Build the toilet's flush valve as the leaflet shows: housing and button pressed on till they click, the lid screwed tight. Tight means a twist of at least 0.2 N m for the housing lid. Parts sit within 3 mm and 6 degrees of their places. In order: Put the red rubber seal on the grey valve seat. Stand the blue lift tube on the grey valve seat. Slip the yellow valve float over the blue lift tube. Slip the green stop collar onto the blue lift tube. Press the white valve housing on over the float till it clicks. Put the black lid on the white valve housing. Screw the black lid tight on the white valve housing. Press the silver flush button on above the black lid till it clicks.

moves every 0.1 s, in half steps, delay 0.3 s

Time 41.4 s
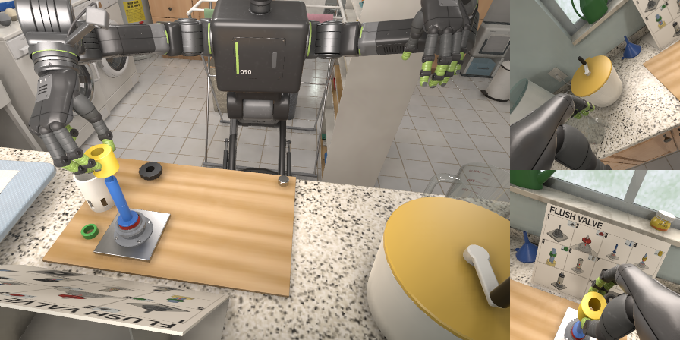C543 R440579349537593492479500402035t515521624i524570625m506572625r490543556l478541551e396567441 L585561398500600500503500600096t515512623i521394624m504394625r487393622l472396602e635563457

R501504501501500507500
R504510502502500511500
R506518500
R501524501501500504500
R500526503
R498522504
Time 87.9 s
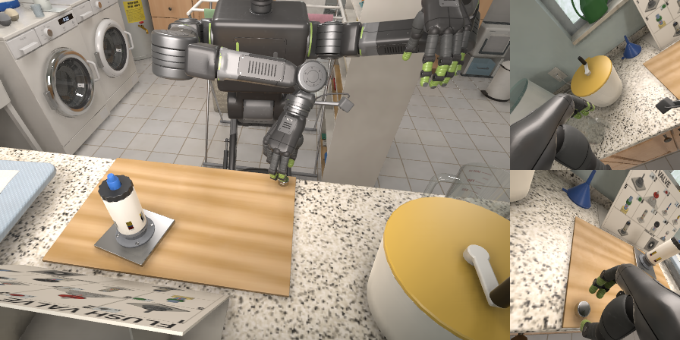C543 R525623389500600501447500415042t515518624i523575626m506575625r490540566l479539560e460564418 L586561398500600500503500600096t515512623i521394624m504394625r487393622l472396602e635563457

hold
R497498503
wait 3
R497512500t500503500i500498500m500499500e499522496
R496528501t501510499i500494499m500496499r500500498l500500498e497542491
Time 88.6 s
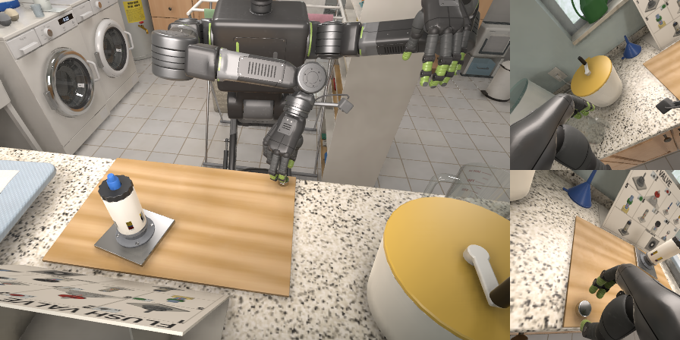C543 R525624389500600501447501415042t515518624i523575626m506575625r490540566l479539560e460564418 L586561398500600500503500600096t515512623i521394624m504394625r487393622l472396602e635563457

R496536501t500505500i500495500m500495500r499500500l501500500e500546492
R497528503t500504500i500495500r500500501
R499512501t500502500i500496500m500496500r500500501l500500501
Rt500503500i500495500m500496500
Rt500503500i500495500m500496500
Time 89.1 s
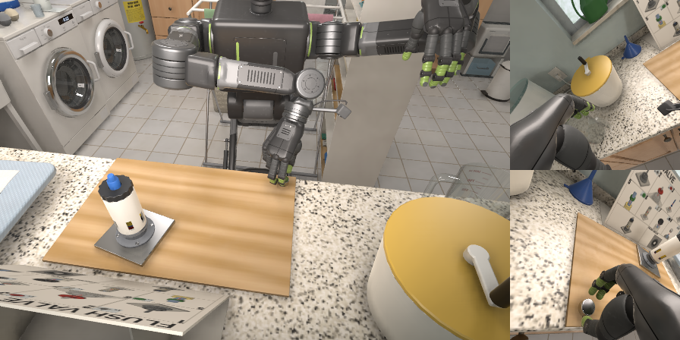C543 R524627389500600501447501415034t515523624i523572625m506573625r490540565l478539559e459570417 L586561398500600500503500600096t515512623i521394624m504394625r487393622l472396602e635563457

Rt500503500i500495500m500496500
Rt500499500i500499500m501496500
Rm501496500
Rt500503499i500497499m500499499
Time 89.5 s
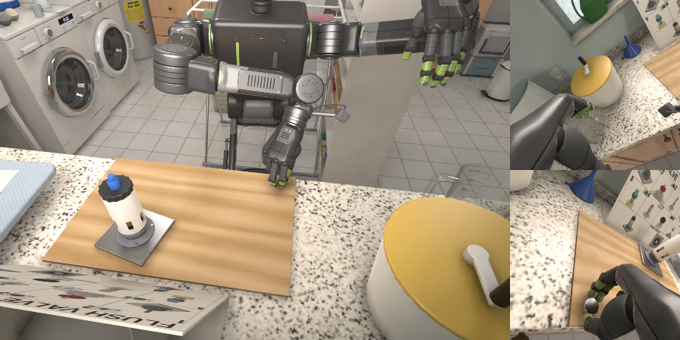C543 R524630389500600501447500415026t515526624i523566625m506568625r490540566l478539560e459571417 L586561398500600500503500600096t515512623i521394624m504394625r487393622l472396602e635563457

Rt501518495i499490497m499495497r500500498l501500498
Rt502527492i498486496m499491496r500500497
Rm500490496r500500497l501500497
Rt503524492r500500497
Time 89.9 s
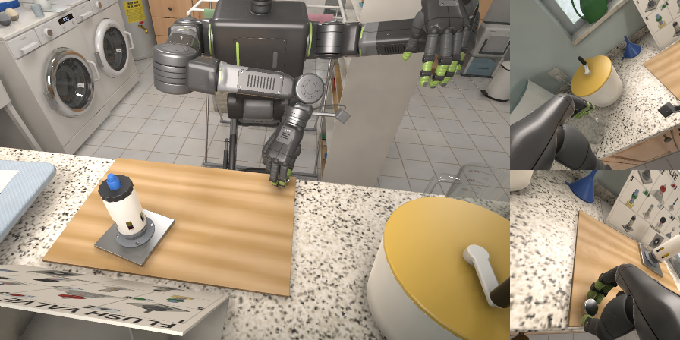C543 R524630389500600501447500415024t515525624i524565626m507564625r490540566l478539560e459571417 L586561398500600500503500600096t515512623i521394624m504394625r487393622l472396602e635563457

Ri498485495m500489496r500500497l501500497
Rt504525491r500500497
Rm499488496r500500497l500500498
Rt504526490m499488495r500500497l500500498
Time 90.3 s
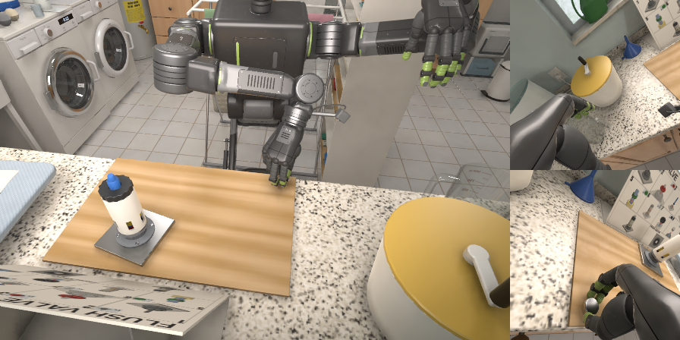C543 R524630389500600501447500415020t515529624i524564626m506564624r490540563l479539557e459571417 L586561398500600500503500600096t515512623i521394624m504394625r487393622l472396602e635563457

Ri497484494l500500498
Rt504527490r500501498l500501498
Rm500487495
R499496501t504529489i496483494
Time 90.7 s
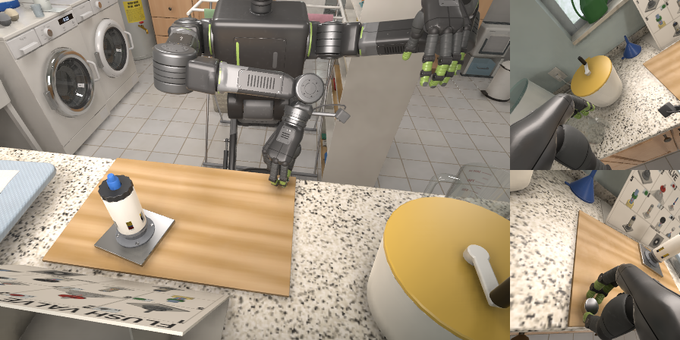C543 R524630389500600501447500415019t515529624i525563626m506564625r490540559l479539554e459571417 L586561398500600500503500600096t515512623i521394624m504394625r487393622l472396602e635563457

R497484503t504529488m500487494r499501499l500501499
R493466498t504530488
R475448491t504531487i497482493r500501499l500501499e477452508
R454438480t503531487i497481493m500487494r500501499l500501499e459438511
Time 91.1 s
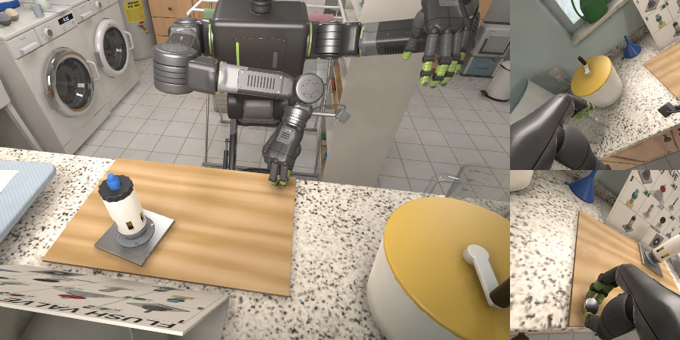C543 R524630389500600501447500415019t516529624i525563625m506563625r490541558l479540552e459571417 L586561398500600500503500600096t515512623i521394624m504394625r487393622l472396602e635563457

R430430469t503532487r500502499e439440513
R415432461e422462513
R405432457
R404436455
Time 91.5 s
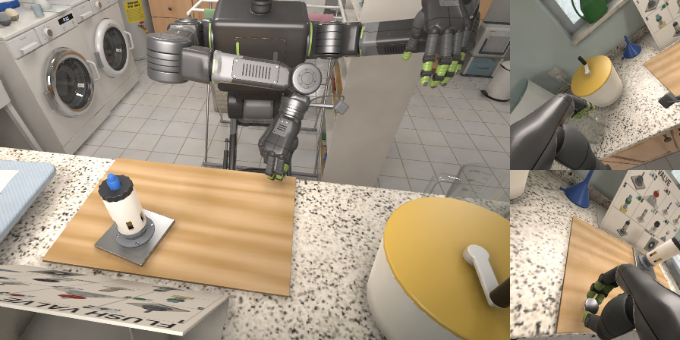C543 R520622387500600500447500415019t516529624i524564626m506563624r490542556l478541551e455564418 L586561398500600500503500600096t515512623i521394624m504394625r487393622l472396602e635563457

R404436455
R403438457
R401440455
R400442454
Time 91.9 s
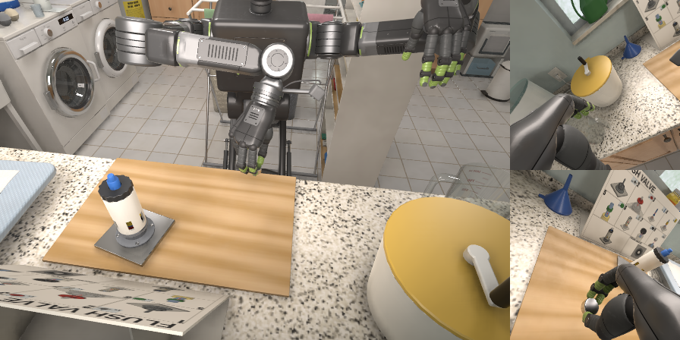C543 R504610379500600501447501415019t516529624i523564626m506563624r490543556l478542551e440557421 L585561398500600500503500600096t515512623i521394624m504394625r487393622l472396602e635563457

R398444452499500501500
R400446454
R400446454
R398448452t502532486
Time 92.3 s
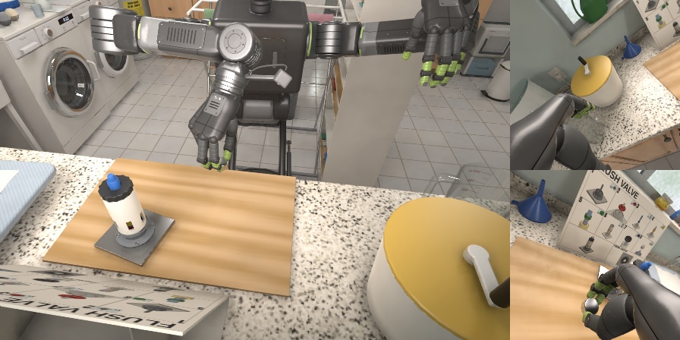C543 R485599370500600501447501415019t516529624i523564626m506563624r490543556l478542551e427554426 L586561398500600500503500600096t515512623i521394624m504394625r487393622l472396602e635563457

R397452454
R397456454
R401462455
R410472458
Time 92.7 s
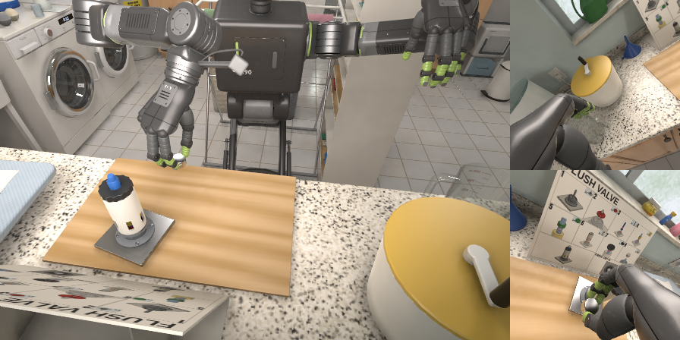C543 R466589360500600501447500415019t516529624i523564626m506563624r490543556l478542551e418552430 L586561398500600500503500600096t515512623i521394624m504394625r487393622l472396602e635563457

R430488469
R454502480
R476506492
hold
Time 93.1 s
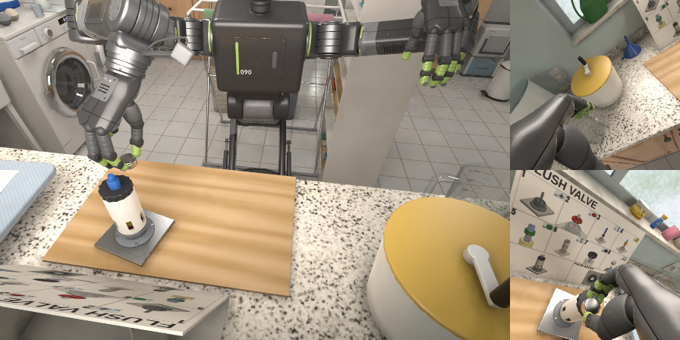C543 R448582351500600501447500415019t515530624i523564626m506564625r490543556l478542551e413552433 L586561398500600500503500600096t515512623i521394624m504394625r487393622l472396602e635563457

R500498503
hold
hold
hold
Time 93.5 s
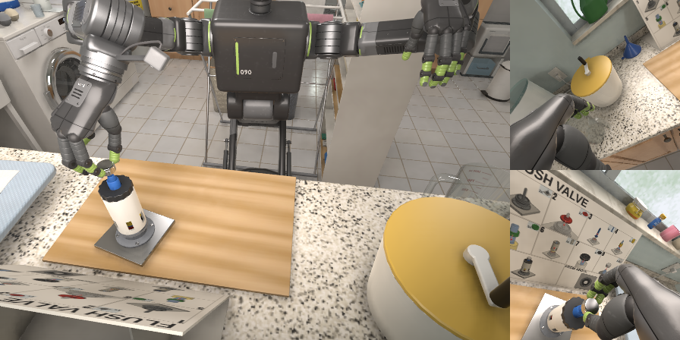C543 R442582348500600500447500415019t515530624i523564626m506564625r490543556l478542551e411553434 L585561398500600500503500600096t515512623i521394624m504394625r487393622l472396602e635563457

hold
R500498503
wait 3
R497508503
R497518503
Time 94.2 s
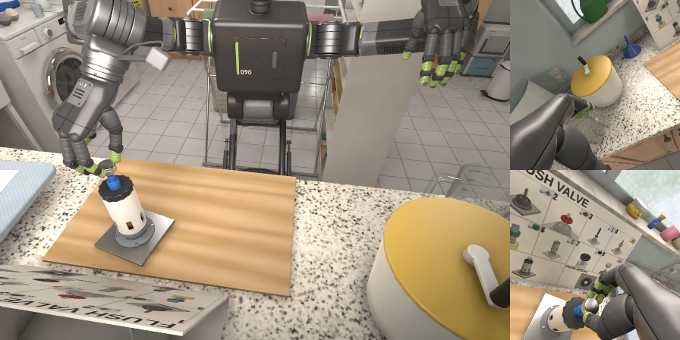C543 R442582348500600500447500415019t515530624i523564626m506564625r490543556l478542551e412553433 L586561398500600500503500600096t515512623i521394624m504394625r487393622l472396602e635563457

R497522503
R497518503
R497510503
hold
hold
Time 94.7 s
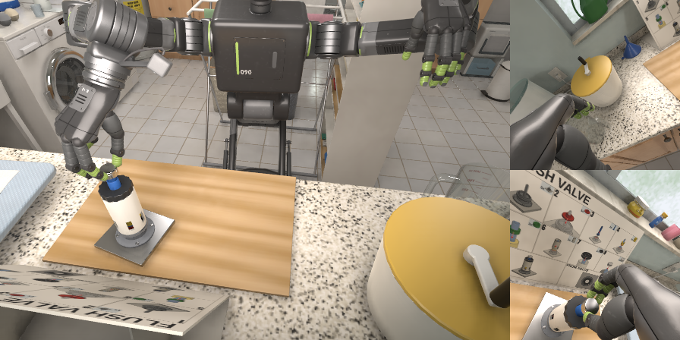C543 R442585349500600500447500415019t515530624i523564626m506564625r490543556l478542551e411555433 L586561398500600500503500600096t515512623i521394624m504394625r487393622l472396602e635563457

R499504501
R499512501
R499516501
R498516504
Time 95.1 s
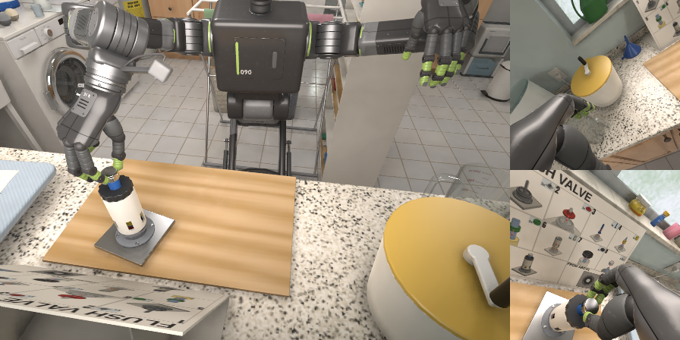C543 R442587349500600500447500415019t515530624i523564626m506564625r490543556l478542551e410555434 L586561398500600500503500600096t515512623i521394624m504394625r487393622l472396602e635563457

R498516504t503531487i497480492
hold
hold
R499504501
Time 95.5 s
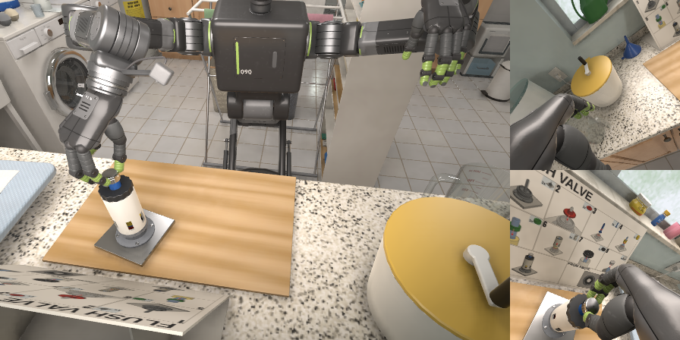C543 R442588349500600499447499415019t515530624i523564626m506564624r490543556l478542551e410556434 L586561398500600500503500600096t515512623i521394624m504394625r487393622l472396602e635563457

R499494501
R499488501
R497486503
hold
hold
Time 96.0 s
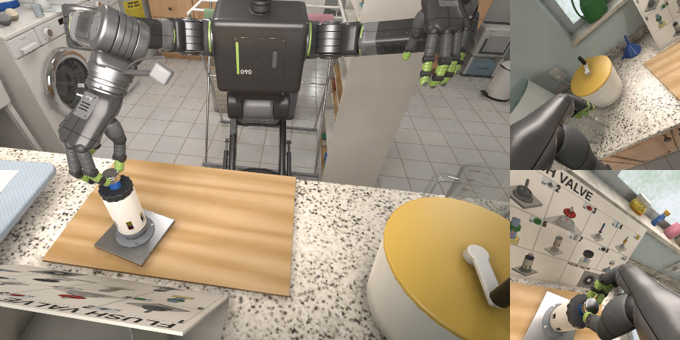C543 R442588349500600500447500415019t515529624i524563625m506563624r490543556l478542551e410556433 L586561398500600500503500600096t515512623i521394624m504394625r487393622l472396602e635563457

hold
hold
hold
R500502503
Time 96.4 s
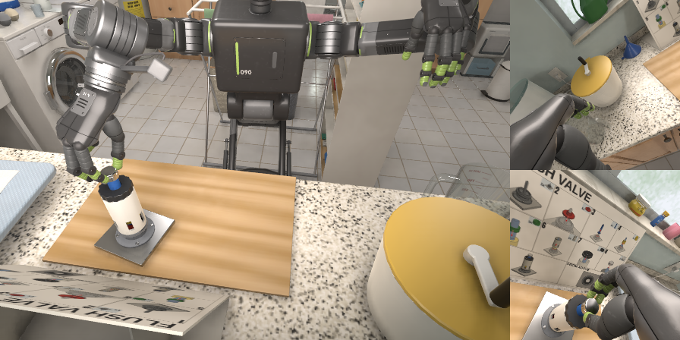C543 R442586349500600500447500415019t515529624i524563625m506564624r490543556l478542551e410555434 L586561398500600500503500600096t515512623i521394624m504394625r487393622l472396602e635563457

R500504503t502524491i498485495m500490496
R499506501t501508498i499495499m500496499
R499504501t500499500i500501500m500501500
Rt500499500i499501500m500501500
Rt500499500i500502500m500502500
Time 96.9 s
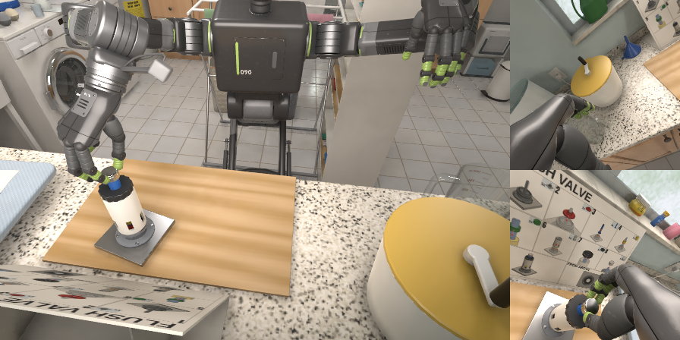C543 R442587349500600500447500415019t515529624i524563625m506564624r490543556l478542551e410555434 L586561398500600500503500600096t515512623i521394624m504394625r487393622l472396602e635563457

Rt500499500i500502500m500502500
R499496501t500495500i500506500m500506500r500499501l500499501
R499486501t500489500i500511499m500512500r500499502
R498470504r500498506l500499504
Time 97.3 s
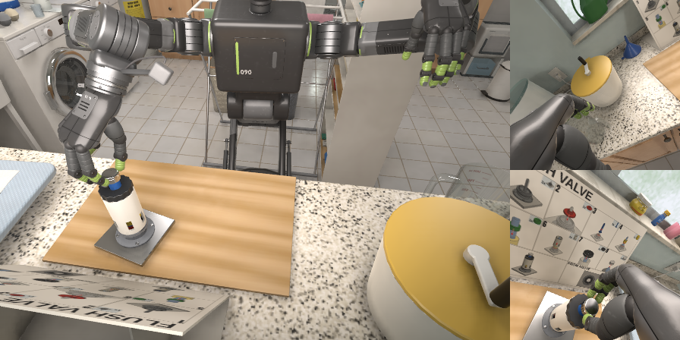C543 R442588349500600500447500415024t515527624i524566626m505566625r490543556l478542551e410556433 L586561398500600500503500600096t515512623i521394624m504394625r487393622l472396602e635563457

R497450508t500494500i500506500m501506500r500499504l501499503
R495436515l501499506
R486432535r500498503
R480436554r500498503l500499504
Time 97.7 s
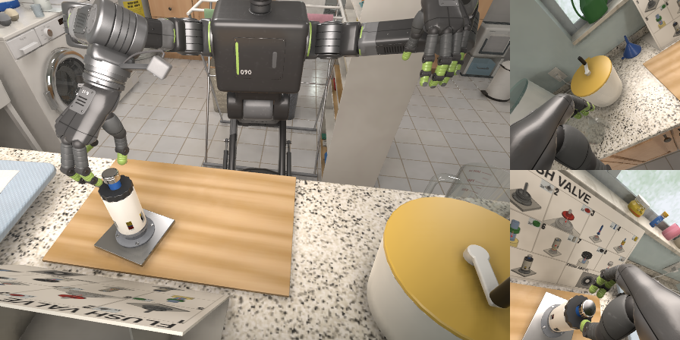C543 R442584349500600500447500415045t515517624i524576625m506577625r490541560l478540553e410555433 L586561398500600500503500600096t515512623i521394624m504394625r487393622l472396602e635563457

R472452567r500499503l500500502
R475466567r500500502
R478480553l501500501
R486488538r500501501
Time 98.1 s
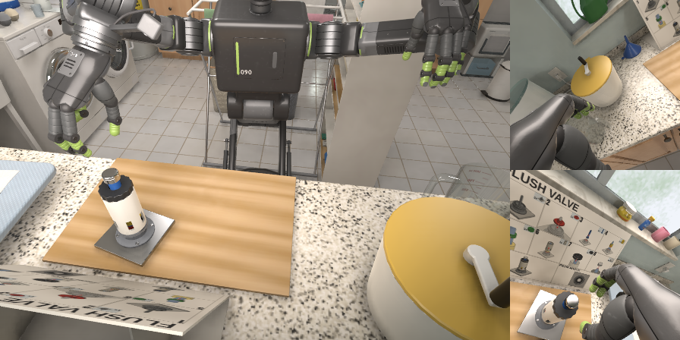C543 R439573356499600500447500415046t515516624i524577626m506577625r490539563l478539558e409550437 L586561398500600500503500600096t515512623i521394624m504394625r487393622l472396602e635563457

Rr500501501
hold
R500498503
hold
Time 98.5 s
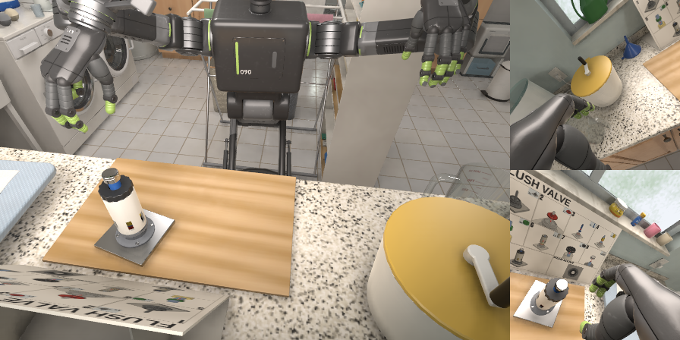C543 R436569365500600500447500415046t515516624i524577626m507577625r490540565l479539560e402549443 L585561398500600500503500600096t515512623i521394624m504394625r487393622l472396602e635563457

hold
hold
hold
hold
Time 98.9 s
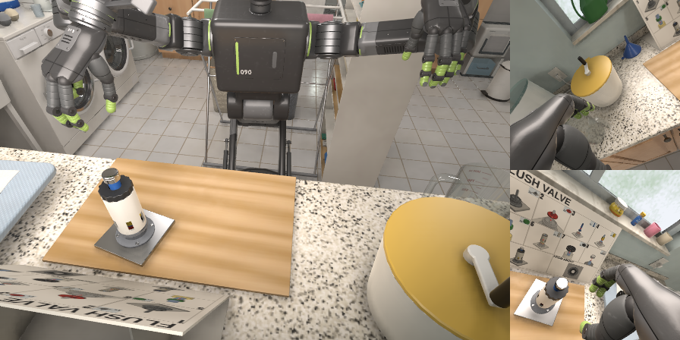C543 R436569365500600500447500415046t515516624i524577626m507577625r490540566l479539560e402549443 L585561398500600500503500600096t515512623i521394624m504394625r487393622l472396602e635563457

hold
hold
hold
hold
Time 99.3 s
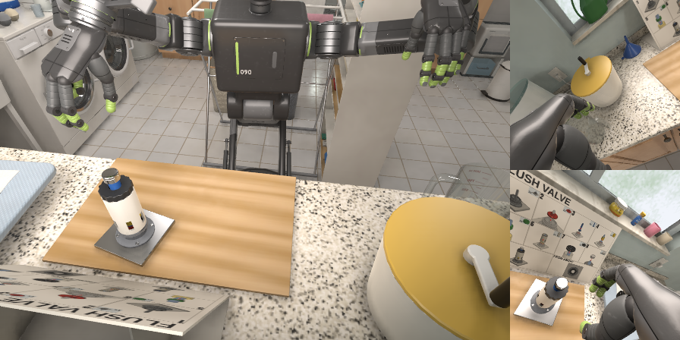C543 R436569365500600500447500415046t515516624i524577626m507577625r490540566l479539560e402549444 L585561398500600500503500600096t515512623i521394624m504394625r487393622l472396602e635563457

done
